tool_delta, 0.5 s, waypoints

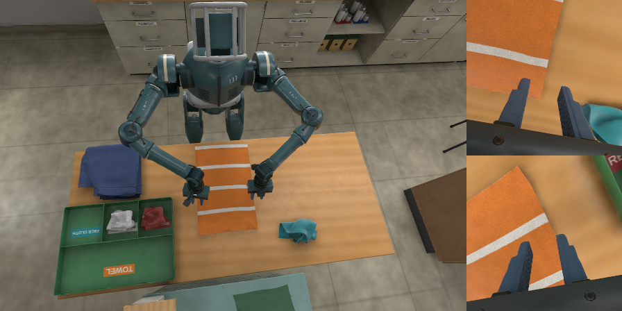R -71 1201 261, 1 96 -28, -99 6 15, 30. L 211 1203 291, 1 96 -27, 100 1 6, 35. Base. Camera 1323, 7 92 38, 100 -8 0

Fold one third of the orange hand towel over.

R399522463494486560500 L606495465503513567495 B500500500
